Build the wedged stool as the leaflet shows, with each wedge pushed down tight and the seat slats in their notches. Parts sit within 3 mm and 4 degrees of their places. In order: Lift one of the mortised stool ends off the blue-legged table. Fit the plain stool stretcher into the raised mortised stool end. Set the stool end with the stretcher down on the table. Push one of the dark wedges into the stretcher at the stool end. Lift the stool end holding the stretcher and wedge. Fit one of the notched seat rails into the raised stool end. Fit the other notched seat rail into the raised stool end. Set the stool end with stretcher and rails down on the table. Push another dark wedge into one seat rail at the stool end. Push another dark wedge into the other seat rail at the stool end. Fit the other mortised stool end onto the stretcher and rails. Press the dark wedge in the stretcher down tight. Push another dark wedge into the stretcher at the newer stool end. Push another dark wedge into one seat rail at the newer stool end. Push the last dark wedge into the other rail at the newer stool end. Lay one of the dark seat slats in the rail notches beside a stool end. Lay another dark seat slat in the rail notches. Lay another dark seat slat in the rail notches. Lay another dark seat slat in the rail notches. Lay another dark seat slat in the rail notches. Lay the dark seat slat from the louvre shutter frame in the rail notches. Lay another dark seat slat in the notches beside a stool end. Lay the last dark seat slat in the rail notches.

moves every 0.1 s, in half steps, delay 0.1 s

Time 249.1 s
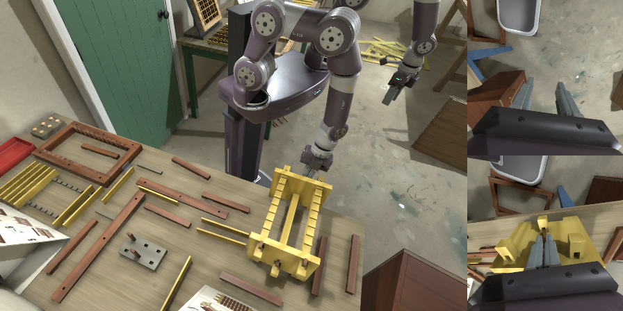C549 R566681379482597484592511463007e560559399 L659647455500600500577501564044e625531469

R502502498
R502502498504500500500
hold
R498502500
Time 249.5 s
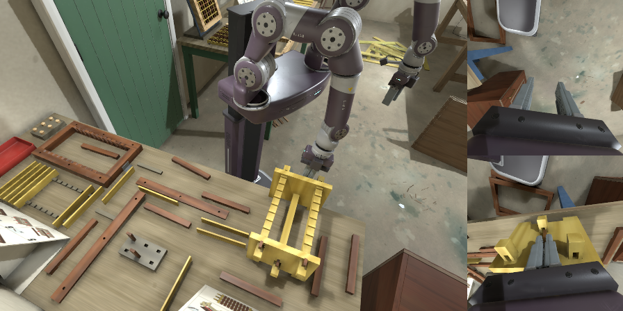C549 R566681379481597485592512463007e560559399 L659647455500600500577500564044e625531469

hold
R500502500500500498500
R500502498502500502500
R498498500502500506500
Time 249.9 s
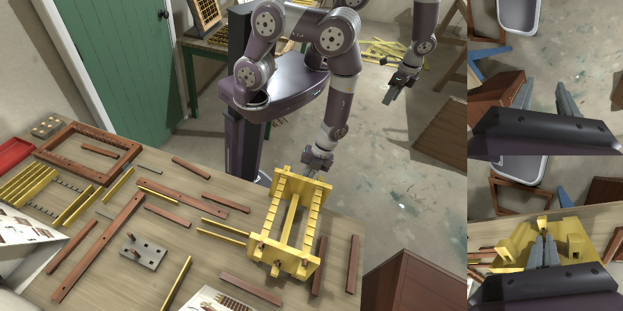C549 R566681379481597484592512463007e560559399 L659647455500600500577500564044e625531469

R498496500503500508500
R498494500503500510500
hold
hold
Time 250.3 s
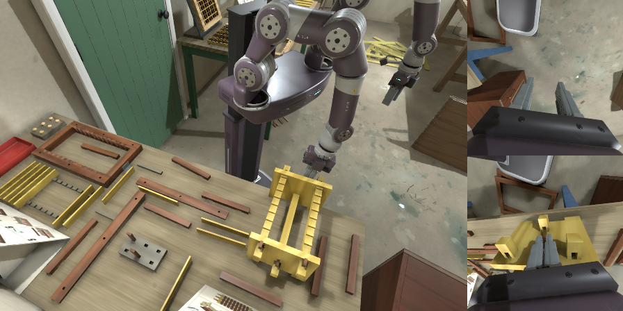C549 R567680379475596487591519463007e562559397 L659647455500600500577500564044e625531469

hold
R498500500500500500500
R496502500502500502500
R498502500
R500502500500500502500
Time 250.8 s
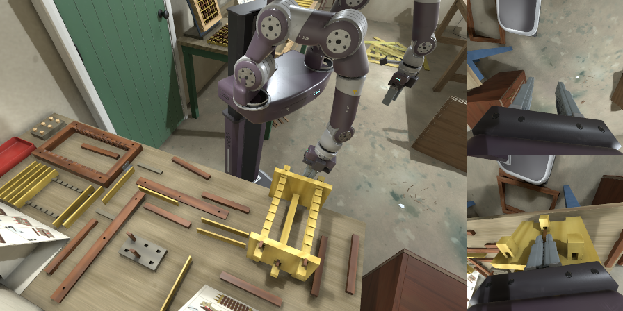C549 R566681379474596488591520464007e563560397 L659647455500600500577500564044e625531469

R500502500
R500500500
R500500500500500498500
R498500500498500494500
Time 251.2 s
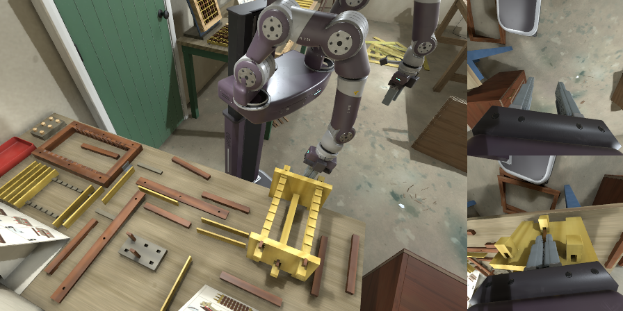C549 R567681379473596488591521463007e564560397 L659647455500600500577500564044e625531469

R496502500497500490500
R494502502497500488500
R494502502497500490500
R494502502495500492500
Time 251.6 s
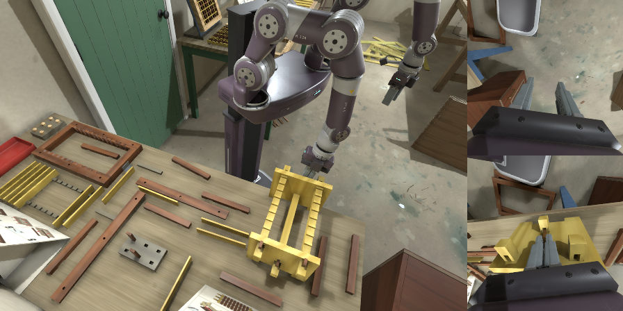C549 R566682379479597486592514463007e561560397 L659647455500600500577501564044e625531469

R494504502495500492500
R492504505497500490500
R492506505497500490500
R492506503497500490500
